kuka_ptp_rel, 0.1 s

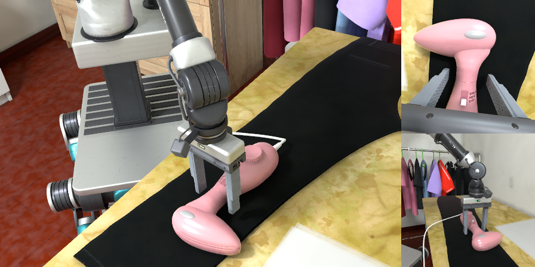R joints -24 53 -6 80 7 47 67, 573 205 43, 0 0 -100, -77 -64 0, 80. Torso joints 155. Camera 1242 161 762, -77 3 -63, 12 99 -10

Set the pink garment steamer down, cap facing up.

PTP_REL {A1 0.02, A2 0.18, A3 0.01, A4 -0.04, A5 0.02, A6 -0.14, A7 -0.02}
